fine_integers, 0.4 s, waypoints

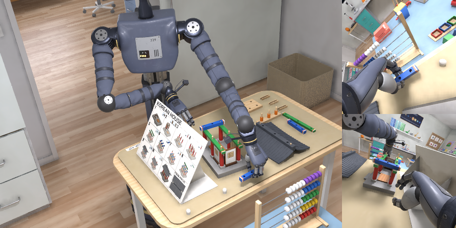R 329 171 120, 26 40 -88, 92 17 34, 31, tips 15 24 124, 24 70 126, 6 70 126, -10 40 66, -21 39 60. L 667 411 65, -15 -9 -98, -86 -47 18, 14, tips 16 -33 124, 23 -63 125, 7 -62 125, -10 -42 56, -22 -42 51. Base. Camera 1990 133 1263, -84 -3 -55, 3 100 -9
32893,17060,11970,-18525,-23664,-7524,3135,1471,2373,12419,2363,6999,12561,626,7015,12553,-998,4036,6620,-2094,3871,5985,66694,41117,6508,25688,-15206,-1337,1381,1564,-3349,12371,2320,-6259,12491,664,-6201,12502,-1003,-4230,5588,-2180,-4185,5078,0,0,0

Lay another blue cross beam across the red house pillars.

32867,17054,11979,-18526,-23666,-7528,3173,1487,2376,12421,2360,7047,12558,624,7022,12550,-1001,4046,6588,-2069,3863,5984,64285,38982,19096,25448,-16175,-1206,41,1605,-4396,11969,2249,-5716,12340,625,-5563,12257,-1056,-4186,5645,-2108,-4104,5143,0,0,-2
